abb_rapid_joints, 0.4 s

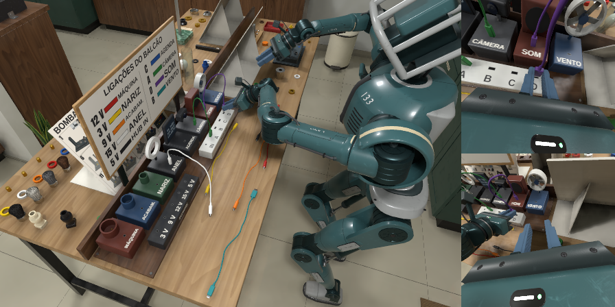R joints 107 84 -108 119 -101 37 16, 511 -314 213, 73 33 -60, 42 -91 0, 27. L joints 80 -14 -102 61 -149 71 92, 598 -140 84, 80 0 -60, 0 -100 0, 16. Torso joints 359. Base. Camera 247 817 886, 22 -64 -73, -94 -33 0
T_ROB_R: MoveAbsJ [107.3,84.1,-107.7,118.5,-101.4,36.8,15.9], vmax, fine, tool0;
T_ROB_R: g_MoveTo 26.7;
T_ROB_L: MoveAbsJ [80.1,-13.5,-102.1,60.8,-148.7,70.9,91.9], vmax, fine, tool0;
T_ROB_L: g_MoveTo 15.7;
Set_torso [359.5];
Set_base [0.0,0.0,0.0];

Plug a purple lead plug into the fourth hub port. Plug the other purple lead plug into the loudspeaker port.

T_ROB_L: MoveAbsJ [78.7,-14.0,-102.9,59.4,-149.7,69.7,92.5], vmax, fine, tool0;
T_ROB_L: g_MoveTo 0.0;
Set_base [0.0,0.2,0.0];
